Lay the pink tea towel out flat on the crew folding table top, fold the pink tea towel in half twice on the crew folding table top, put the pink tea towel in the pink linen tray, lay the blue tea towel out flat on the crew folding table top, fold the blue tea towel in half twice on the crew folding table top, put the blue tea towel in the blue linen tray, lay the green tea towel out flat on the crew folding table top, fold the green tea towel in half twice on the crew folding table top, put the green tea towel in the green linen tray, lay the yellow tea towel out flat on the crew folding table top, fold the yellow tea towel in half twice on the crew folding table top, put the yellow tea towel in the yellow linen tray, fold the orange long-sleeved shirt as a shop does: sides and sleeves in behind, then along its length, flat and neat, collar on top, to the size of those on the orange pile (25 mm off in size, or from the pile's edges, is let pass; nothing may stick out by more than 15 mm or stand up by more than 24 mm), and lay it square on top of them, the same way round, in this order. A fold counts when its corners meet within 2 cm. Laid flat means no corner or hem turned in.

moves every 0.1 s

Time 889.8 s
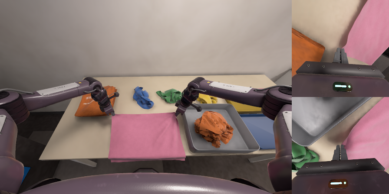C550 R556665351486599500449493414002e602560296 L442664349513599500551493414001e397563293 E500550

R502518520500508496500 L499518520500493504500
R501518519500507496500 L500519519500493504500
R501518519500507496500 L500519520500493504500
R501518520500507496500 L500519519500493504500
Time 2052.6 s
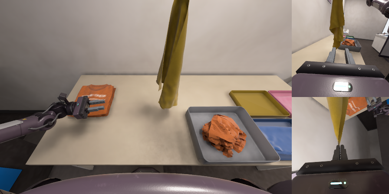C550 R524504352432553551441502420002e613515273 L447607332599499516516500401029e371557254 E500550

R492490485500498503500 L502500500500501497500
R496494490500499502500 L501500500501501498500
hold
R501500498500499501500
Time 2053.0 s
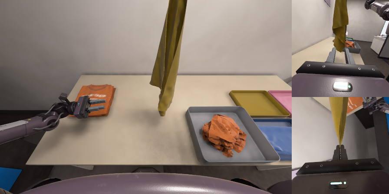C550 R521501348430550550442501419002e613515272 L447607332599495515515500401029e372558256 E500550

hold
hold
R501501498
hold
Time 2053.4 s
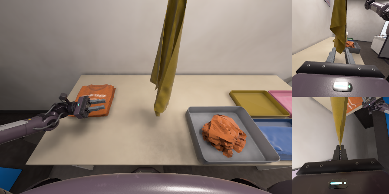C550 R522500348429550550443500418002e613515272 L447607332599495515515500401029e372558256 E500550

R501501498
R501502497 L501501499
hold
hold
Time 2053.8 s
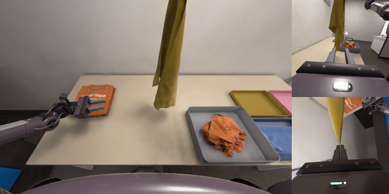C550 R521501347429550550443500418002e614515272 L447607332599495515515500401029e372559256 E500550

hold
hold
hold
hold
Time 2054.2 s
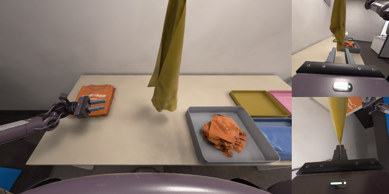C550 R522501347429550550443500418002e614515272 L447607332599495515515500401029e372559256 E500550

hold
hold
hold
hold
